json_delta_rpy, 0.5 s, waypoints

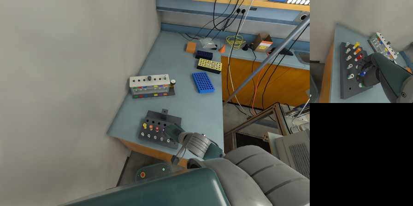R 265 -133 104, 7 1 -100, 88 47 6, 16, tips 15 31 124, 24 62 125, 6 62 125, -10 40 66, -22 39 60. Base. Head -13 58. Camera 116 -19 738, 52 -11 -85, -22 -98 0

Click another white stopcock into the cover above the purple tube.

{"arm": {"position": {"x": -12.4, "y": 2.0, "z": -5.6}, "rotation": {"roll": -0.3, "pitch": -0.1, "yaw": -0.2}, "thumb": {"thumb_x": 0.1, "thumb_y": -0.2, "thumb_z": 0.0}, "index": {"index_x": 0.0, "index_y": 0.1, "index_z": 0.0}, "middle": {"middle_x": 0.0, "middle_y": -0.4, "middle_z": -0.1}, "ring": {"ring_x": 0.0, "ring_y": 0.1, "ring_z": 0.1}, "little": {"little_x": 0.2, "little_y": -0.1, "little_z": 0.0}}, "base": {"forward": 0.0, "left": 0.1, "turn_left": 0.0}, "head": {"pan": -0.1, "tilt": 0.0}}
